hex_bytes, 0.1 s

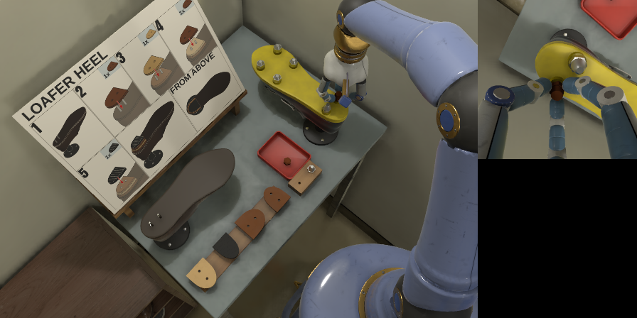R 175 846 517, 1 100 -1, -79 1 61, 17, tips 0 -16 147, 14 8 147, -15 8 147. Base. Camera 1008, -5 92 40, 100 5 0

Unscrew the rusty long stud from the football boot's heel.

800800800800800800D40800800800800800800800800800800800800
